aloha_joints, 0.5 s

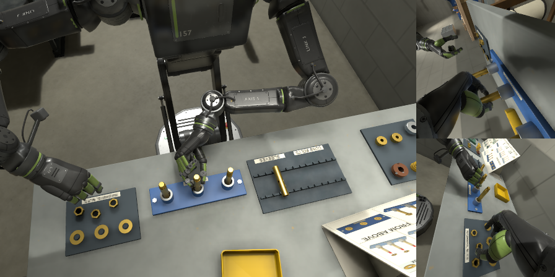R joints 52 83 -55 100 114 -62 -52, 416 -376 123, 0 0 -100, 50 87 0, 34, tips 15 13 124, 15 80 126, 6 43 74, -10 40 66, -21 39 60. L joints 58 15 -99 112 -20 -67 9, 451 -98 80, 94 8 -34, -9 100 0, 8, tips 15 -31 125, 16 -63 126, 7 -45 62, -10 -43 56, -22 -42 51. Torso joints 440. Base. Camera 693 -129 786, -46 12 -88, 23 97 1
[1.010, 0.262, -1.732, 1.958, -0.346, -1.171, 0.161, 0.08, 0.015, -0.031, 0.125, 0.016, -0.063, 0.126, 0.007, -0.045, 0.062, -0.010, -0.043, 0.056, -0.022, -0.042, 0.051, 0.903, 1.456, -0.965, 1.751, 1.985, -1.086, -0.907, 0.35, 0.015, 0.013, 0.124, 0.015, 0.080, 0.126, 0.006, 0.043, 0.074, -0.010, 0.040, 0.066, -0.021, 0.039, 0.060, 0.440, 0.000, 0.000, 0.000]

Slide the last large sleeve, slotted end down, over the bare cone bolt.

[1.009, 0.261, -1.732, 1.958, -0.347, -1.171, 0.162, 0.20, 0.015, -0.022, 0.125, 0.016, -0.071, 0.126, 0.006, -0.044, 0.072, -0.010, -0.041, 0.064, -0.021, -0.040, 0.057, 0.903, 1.456, -0.965, 1.750, 1.985, -1.086, -0.907, 0.35, 0.015, 0.013, 0.124, 0.015, 0.081, 0.125, 0.006, 0.043, 0.074, -0.010, 0.040, 0.066, -0.021, 0.039, 0.060, 0.440, 0.000, 0.000, 0.000]
